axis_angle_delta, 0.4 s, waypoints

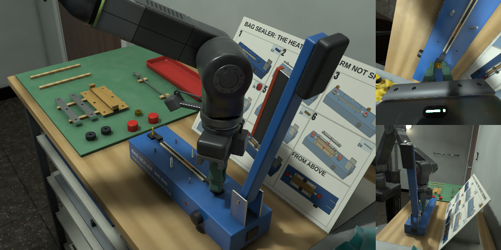R 380 542 84, 0 1 -100, -60 80 0, 17. Base. Camera 816 198 571, -70 45 -55, 53 85 1

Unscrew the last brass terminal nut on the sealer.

position: 0.0 0.0 0.2; rotation: -0.01 -0.01 1.00 47.6; gripper: 0.0
base: 0.1 0.1 0.0
